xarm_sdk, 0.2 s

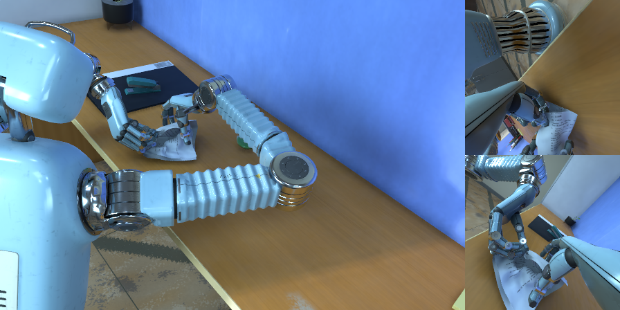R 577 -188 56, -6 -1 -100, 76 65 -5, 93, tips 16 35 127, 25 151 127, 6 138 127, -11 126 122, -27 136 106. L 551 -118 45, 50 -80 -33, 77 23 60, 0, tips 15 -79 126, 25 -90 128, 7 -91 128, -11 -90 122, -28 -93 106. Camera -467 -413 750, 81 5 -58, 13 -99 9
right.set_servo_cartesian([577.4, -188.1, 56.4, -177.0, -1.5, 130.4])
right.set_gripper_position(731)
right.move_thumb(16.1, 35.2, 126.9)
right.move_index(24.5, 151.0, 127.4)
right.move_middle(6.2, 137.9, 127.3)
right.move_ring(-11.5, 125.5, 122.3)
right.move_little(-27.5, 136.4, 106.2)
left.set_servo_cartesian([550.6, -117.9, 44.8, 118.8, 46.6, 53.5])
left.set_gripper_position(0)
left.move_thumb(14.8, -78.7, 126.5)
left.move_index(24.8, -89.9, 127.9)
left.move_middle(7.1, -91.3, 128.0)
left.move_ring(-11.5, -90.3, 122.1)
left.move_little(-27.9, -93.0, 106.4)

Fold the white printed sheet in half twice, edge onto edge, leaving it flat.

right.set_servo_cartesian([576.3, -179.2, 64.2, -169.0, -0.2, 133.3])
right.set_gripper_position(729)
right.move_thumb(16.2, 35.1, 126.9)
right.move_index(24.5, 150.7, 127.3)
right.move_middle(6.1, 137.1, 127.6)
right.move_ring(-11.5, 125.1, 122.5)
right.move_little(-27.4, 136.6, 106.1)
left.set_servo_cartesian([550.7, -117.6, 44.6, 118.7, 46.7, 53.5])
left.move_thumb(16.8, -89.5, 122.6)
left.move_index(22.8, -83.1, 125.5)
left.move_middle(6.4, -86.2, 126.2)
left.move_ring(-11.5, -90.2, 122.1)
left.move_little(-27.5, -92.3, 106.3)
